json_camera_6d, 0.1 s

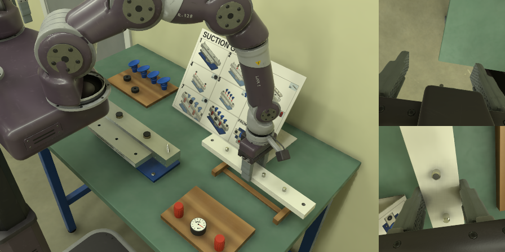R 177 121 1008, 1 76 65, -74 45 -51, 50. L -592 -391 1285, 0 76 65, 71 46 -53, 94. Base. Camera 838, 0 -76 -65
{"right": {"position": [0.177, 0.121, 1.008], "rotation": [0.675, 0.478, -0.562, -0.738, 0.445, -0.508], "gripper": 0.050}, "left": {"position": [-0.592, -0.391, 1.285], "rotation": [0.701, -0.464, 0.541, 0.713, 0.459, -0.530], "gripper": 0.094}, "base": [0.000, 0.000, 0.000]}

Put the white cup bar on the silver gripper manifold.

{"right": {"position": [0.168, 0.093, 0.988], "rotation": [0.676, 0.479, -0.560, -0.737, 0.443, -0.510], "gripper": 0.040}, "left": {"position": [-0.592, -0.391, 1.285], "rotation": [0.701, -0.465, 0.540, 0.713, 0.459, -0.530], "gripper": 0.094}, "base": [0.000, 0.000, 0.000]}
